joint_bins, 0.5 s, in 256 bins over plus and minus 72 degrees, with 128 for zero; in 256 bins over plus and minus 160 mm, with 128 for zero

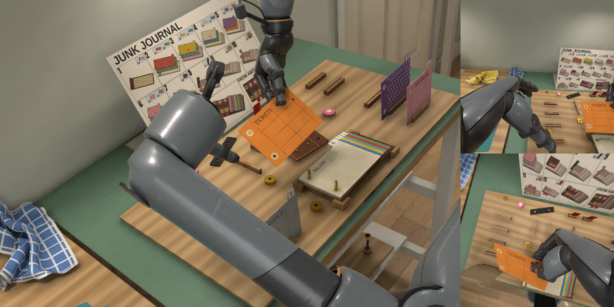R joints 89 40 -72 72 -69 84 -96, 524 79 997, -57 56 -61, 59 -23 -77, 0, tips 17 40 122, 24 51 124, 6 51 123, -13 49 121. L joints 10 74 25 91 -82 87 -155, 503 377 1087, -2 -61 -79, -98 -12 12, 96, tips 17 13 122, 29 -106 123, 6 -107 125, -18 -107 121. Torso joints 558. Base. Camera 58 865 1581, 49 -63 -61, -84 -52 -14

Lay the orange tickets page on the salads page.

114 135 130 132 147 142 132 0 128 128 128 128 127 127 128 129 129 128 128 128 128 128 128 128 128 128 128 255 128 128 128 128 128 128 128 128 128 128 128 128 128 128 128 128
